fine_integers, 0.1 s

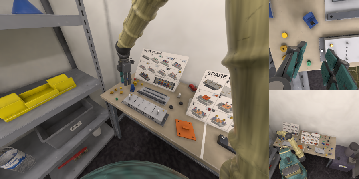R 683 72 141, 0 0 -100, -85 -53 0, 43. Base. Camera 136 2 502, 78 1 -63, 1 -100 0
68271,7175,14137,27450,-15184,-29,4321,0,0,0

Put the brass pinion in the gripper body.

69144,11816,12402,28563,-13114,12,4323,19,0,0
